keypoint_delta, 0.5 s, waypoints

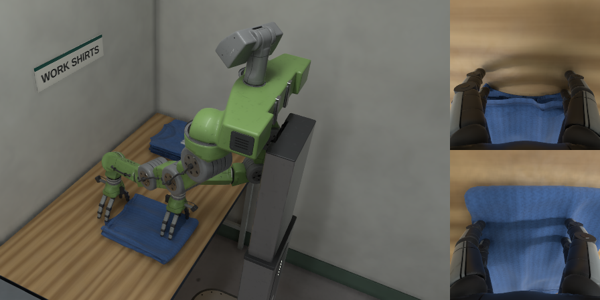R -87 1362 1296, -4 99 -11, -40 -11 -91, 126, tips 19 -74 147, 18 74 147, -18 74 147, -18 -74 147. L -361 1378 1394, -6 100 -1, 43 3 90, 126, tips 18 74 147, 18 -75 147, -18 -74 147, -18 75 146. Base. Camera 2195, 5 59 80, 100 -9 0

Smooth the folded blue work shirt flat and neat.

R503502500500501498500499498t500500500i500500500m500500500r500501500 L502504501497502495498496496t500500500i500501501m500500500r500493503 B500500500
